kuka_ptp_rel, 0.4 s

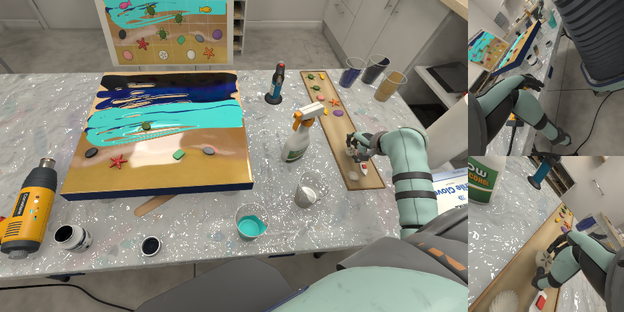R joints -8 29 38 99 61 -79 12, 330 -578 29, 0 0 -100, 94 -34 0, 20, tips 13 16 91, 14 61 91, 6 37 55. L joints -21 68 21 90 139 -99 -53, 270 518 101, -7 -3 -100, -41 91 0, 81, tips 13 16 100, 18 -95 101, 3 -95 102. Torso joints 258. Base. Head -25 50. Camera 116 -32 613, 49 -27 -83, -42 -91 5

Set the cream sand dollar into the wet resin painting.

R: PTP_REL {A1 0.03, A2 8.35, A3 4.09, A4 5.31, A5 11.35, A6 -9.86, A7 7.14}
R: GRIP(5.0)
L: PTP_REL {A1 -0.06, A2 0.03, A3 0.08, A4 0.07, A5 0.04, A6 0.00, A7 0.04}
